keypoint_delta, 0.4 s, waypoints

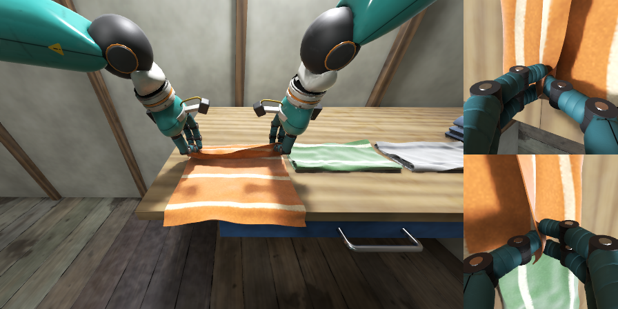R 120 194 356, -5 90 44, 1 -44 90, 0, tips 0 -5 143, 12 6 145, -12 8 145. L -98 196 356, 21 88 43, 1 44 -90, 0, tips 0 6 146, 12 -2 147, -12 -6 147. Base. Head 0 32. Camera 1066, 0 53 85, 100 0 0

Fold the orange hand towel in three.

R500517492500501495500502496t500507496i500494497m500494497 L500515493500503494500504495t500485493i500510494m500511494 B500500500 E500499
